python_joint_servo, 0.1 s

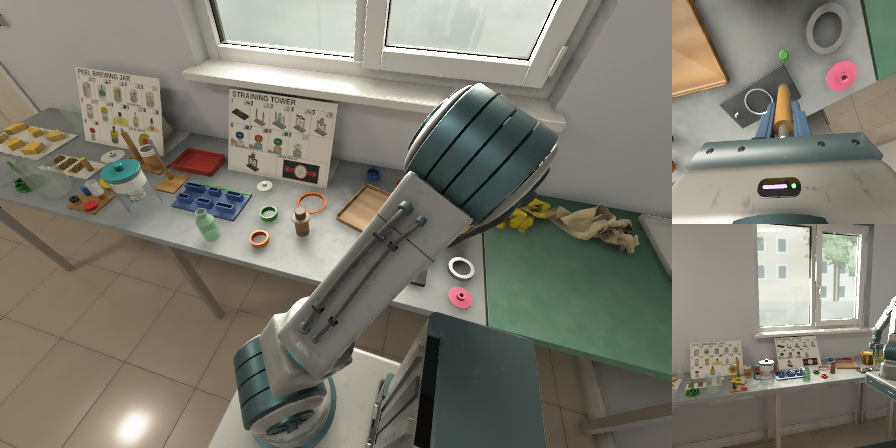R joints 139 32 31 111 -24 43 -159, -138 -426 125, -1 0 -100, -91 42 1, 21. Torso joints 500. Base. Head -72 49. Camera -52 76 734, 21 -63 -75, -95 -32 0
arm.servo_j([2.433, 0.555, 0.543, 1.946, -0.423, 0.748, -2.783])
arm.gripper.move(0.021)
torso.move(0.500)
base.move(0.000, 0.000, 0.000)
head.move(-1.248, 0.850)

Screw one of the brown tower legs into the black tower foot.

arm.servo_j([2.431, 0.558, 0.541, 1.946, -0.425, 0.745, -2.781])
arm.gripper.move(0.000)
